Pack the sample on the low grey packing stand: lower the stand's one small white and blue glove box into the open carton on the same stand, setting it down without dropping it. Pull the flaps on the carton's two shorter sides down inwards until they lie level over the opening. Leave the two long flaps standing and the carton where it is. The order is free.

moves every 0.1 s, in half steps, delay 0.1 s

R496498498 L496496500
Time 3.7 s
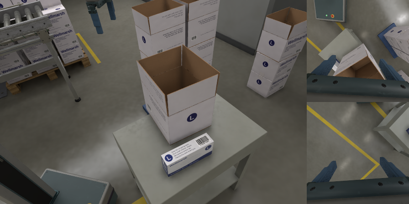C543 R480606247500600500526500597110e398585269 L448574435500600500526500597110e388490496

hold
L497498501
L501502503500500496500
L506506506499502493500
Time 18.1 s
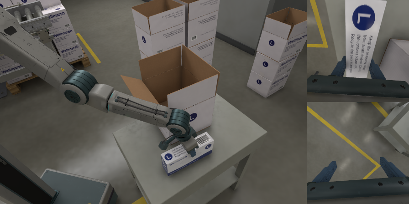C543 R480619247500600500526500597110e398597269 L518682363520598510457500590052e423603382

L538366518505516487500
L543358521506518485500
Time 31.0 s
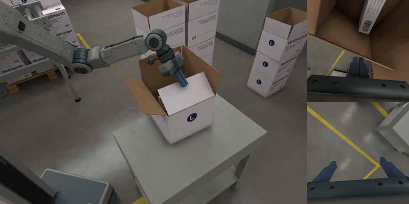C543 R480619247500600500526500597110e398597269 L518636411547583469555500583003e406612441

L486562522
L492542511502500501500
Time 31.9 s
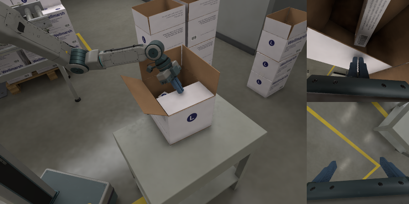C543 R480619247500600500526500597110e398597269 L516650416546584470555500583003e401614444

L486462517499494502500
L474434536501490503500
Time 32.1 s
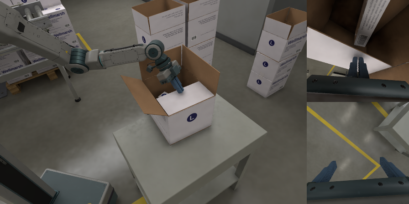C543 R480619247500600500526500597110e398597269 L516649417546584470555500584003e401614444

L462408552501486503500
L457396567503486504500
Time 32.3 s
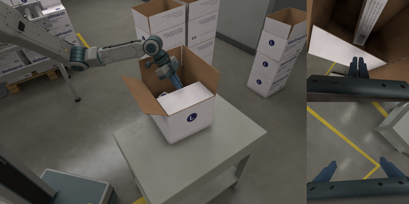C543 R480619247500600500526500597110e398597269 L514643420546584472552500585003e400613447

L456392576501488503500
L462396586500494500500
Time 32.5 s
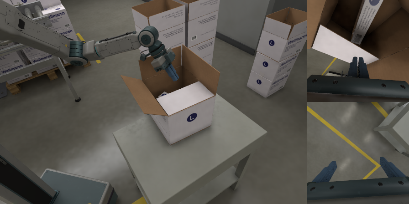C543 R480619247500600500526500597110e398597269 L510635425546585474549500587003e398610454

L470406597499500497500
L473420608497506496500
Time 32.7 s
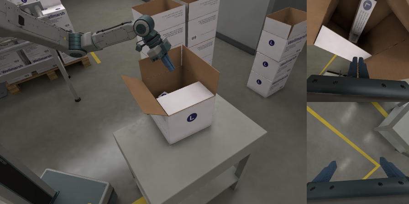C543 R480619247500600500526500597110e398597269 L507627433547585475547500588003e396604463

L471434616499508497500
L463450623499504502500
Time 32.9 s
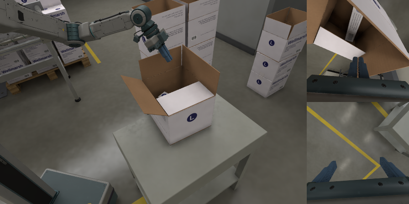C543 R480619247500600500526500597110e398597269 L505620441547584474549500587003e394596474

L454464627503498506500
L450488621506492510500
